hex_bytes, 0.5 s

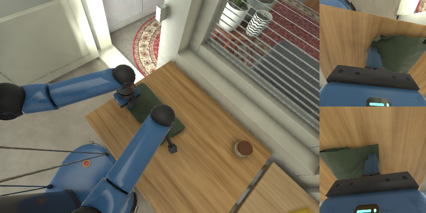R 50 665 181, 0 100 0, -76 0 -65, 0. L -76 665 320, 0 100 1, 76 0 65, 0. Base. Camera 679, 9 90 43, 100 -9 0

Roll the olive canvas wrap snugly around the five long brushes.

80780D7B382280681DD4680080579A8007E37FFD46800800800
